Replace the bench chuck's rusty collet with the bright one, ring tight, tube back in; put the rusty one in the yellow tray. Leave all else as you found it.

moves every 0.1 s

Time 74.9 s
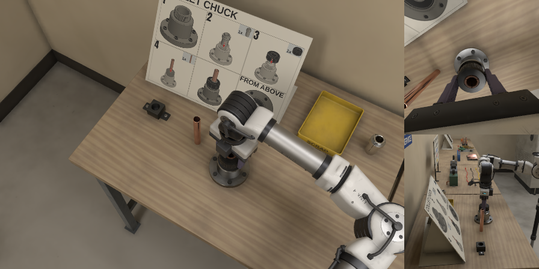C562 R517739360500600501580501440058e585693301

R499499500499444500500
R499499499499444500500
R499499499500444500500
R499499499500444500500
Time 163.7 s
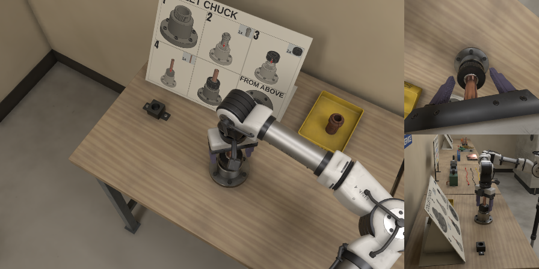C562 R517739360500600500402500481080e584685300

hold
R500500500500500500460
R500500500500500500460
R500500500500501500490
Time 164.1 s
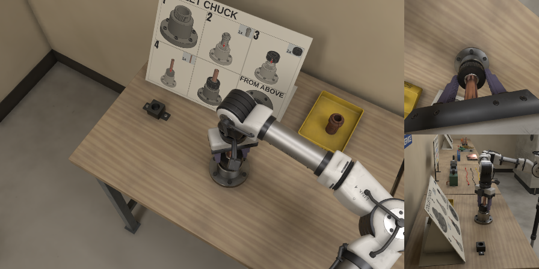C562 R517739360500600500402500481058e584685300

R500500500500506500490
R500500500500513500490
R500500500500517500500e500500500
R500500500500518500500
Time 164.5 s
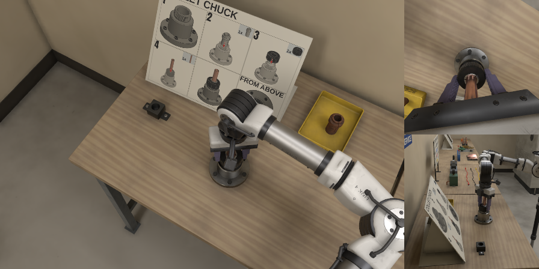C562 R517739360500600500400500493058e584685300

R499500500500518500500
R500500500500517499500
R500500500500516499500
R500500500500514499500
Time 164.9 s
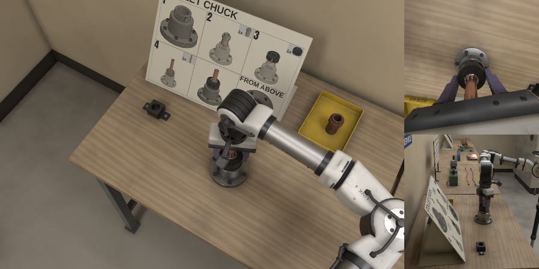C562 R517739360500600500401500516059e584685300

R500500500500512499500
R499500500500509499500
hold
hold
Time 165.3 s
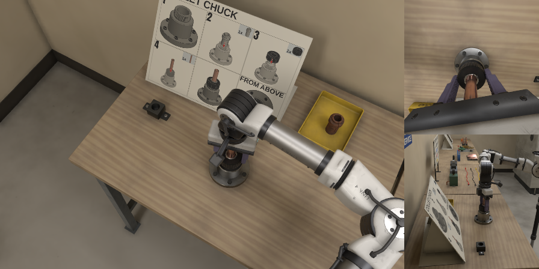C562 R517739360500600500404500528058e584684300

R500500500500503500500
R500500500500506500500
R499500500500508500500
R499500500501509499500
